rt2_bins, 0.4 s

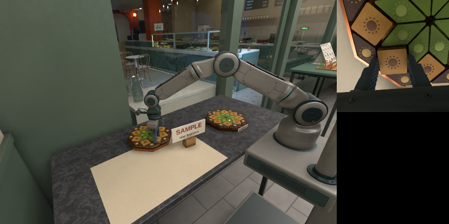R 541 439 909, 0 1 -100, 66 -75 0, 44. Base. Camera -89 812 1415, 72 -53 -44, -61 -79 -6

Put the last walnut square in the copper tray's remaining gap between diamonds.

0 128 128 126 128 128 129 163 128 128 128
